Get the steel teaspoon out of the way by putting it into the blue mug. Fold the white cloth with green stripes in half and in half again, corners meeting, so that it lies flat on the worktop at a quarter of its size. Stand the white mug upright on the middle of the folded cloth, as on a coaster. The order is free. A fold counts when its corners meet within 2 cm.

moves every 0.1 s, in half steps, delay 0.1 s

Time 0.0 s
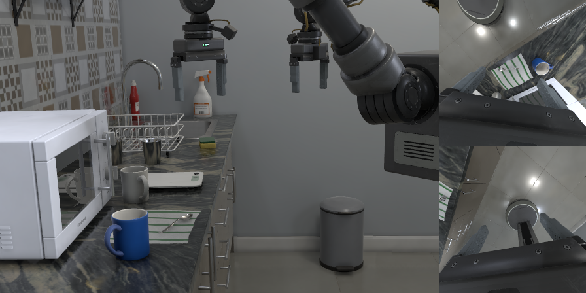C511 R563540636500600500576500566110e634456633 L489534556500600500424500435110e530461506

hold
L497512503500506500500
L490530508502516500500
R500500500 L480556516504530501500
L471578522506544499491
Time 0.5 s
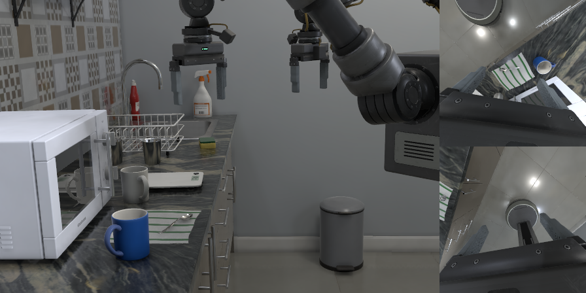C511 R563540636500600500576500565110e634456633 L488537557500600501420500440110e529462506

L465596527506554499500
L462604531506558501489
L462604533508558502500
L462604533508560502486
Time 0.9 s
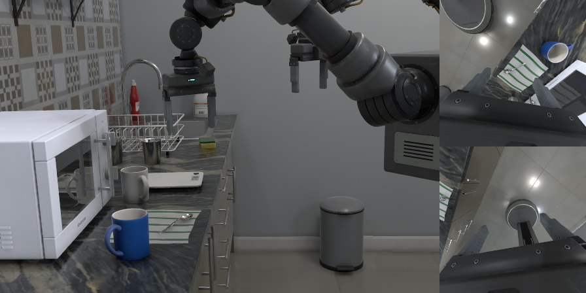C511 R563540636500600500576500565110e634456633 L482555562501600504405502470090e520470508

L462604531508560502500
L462606531508560502480
L462606531508558502500
L462606531508558502475
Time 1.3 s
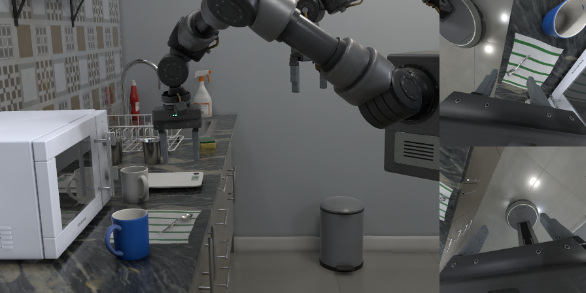C511 R563540636500600500576500565110e634456633 L475575568503600508400503509057e510479515

L465602529508556502500
L467598528508556502486
L472580523508546502500
L478560518506534501500
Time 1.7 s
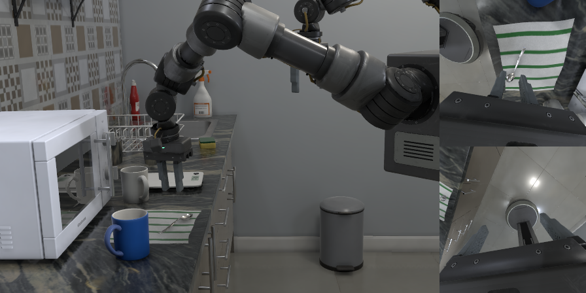C511 R563540636500600500576500565110e634456633 L468594573507599510410501544029e503490524

L487534511504520501500
L495514505
L500502502
hold
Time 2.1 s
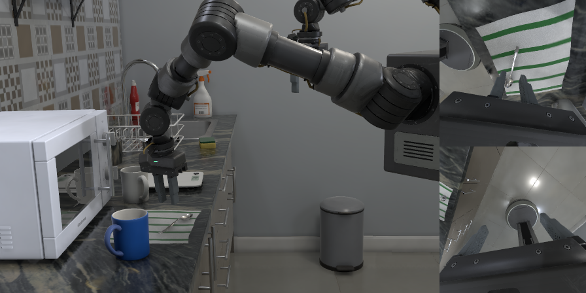C511 R563540636500600500576500565110e634456633 L466600575508599512416500555029e500496528

hold
L500520500
L500542500
L500564500500502500500
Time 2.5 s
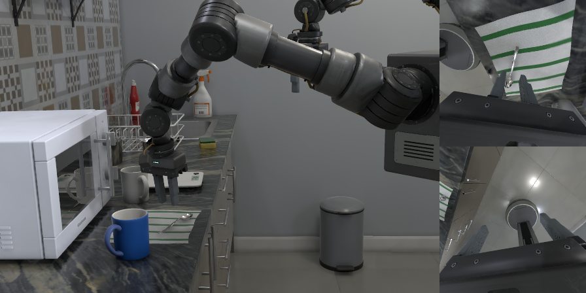C511 R563540636500600500576500565110e634456633 L466602575508599512416500554029e500496528

L498566500
L500556500
L500540500
L500528500
